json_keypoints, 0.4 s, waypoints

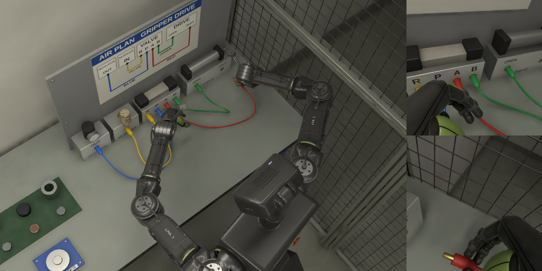R 490 -552 76, 30 13 -94, -20 -96 -20, 9, tips 16 35 124, 24 60 125, 6 59 124, -10 43 56, -22 42 51. L 531 -238 124, -34 -56 -75, -93 30 20, 30, tips 15 -24 124, 24 -69 126, 6 -70 125, -10 -40 66, -21 -39 59. Base. Camera -80 567 1856, 26 -41 -88, -77 -63 6
{"right": {"points": [454.0, -567.5, 189.3, 493.2, -537.6, 78.8, 487.3, -565.9, 73.0], "thumb": [15.7, 35.2, 123.9], "index": [23.9, 60.0, 124.9], "middle": [6.1, 59.4, 124.3], "ring": [-10.2, 42.8, 55.7], "little": [-21.8, 41.5, 50.9]}, "left": {"points": [571.4, -170.6, 214.3, 507.4, -230.8, 128.9, 554.1, -245.6, 118.9], "thumb": [15.3, -24.3, 124.0], "index": [23.7, -69.1, 125.7], "middle": [6.1, -69.5, 125.2], "ring": [-9.7, -40.2, 65.8], "little": [-21.4, -39.5, 59.2]}, "base": [0.0, 0.0, 0.000]}

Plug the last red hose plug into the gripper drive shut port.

{"right": {"points": [484.5, -576.7, 164.9, 523.1, -551.8, 53.7, 518.0, -570.6, 49.4], "thumb": [17.7, 50.3, 118.9], "index": [22.0, 51.6, 122.6], "middle": [6.1, 53.9, 122.3], "ring": [-10.4, 43.1, 55.3], "little": [-21.1, 40.7, 51.6]}, "left": {"points": [571.7, -181.1, 214.4, 506.9, -240.6, 128.9, 554.2, -255.9, 118.7], "thumb": [15.4, -24.1, 124.0], "index": [22.8, -68.8, 125.7], "middle": [6.2, -69.5, 125.2], "ring": [-9.8, -40.1, 65.4], "little": [-21.2, -39.5, 58.6]}, "base": [-0.1, 0.0, 0.000]}
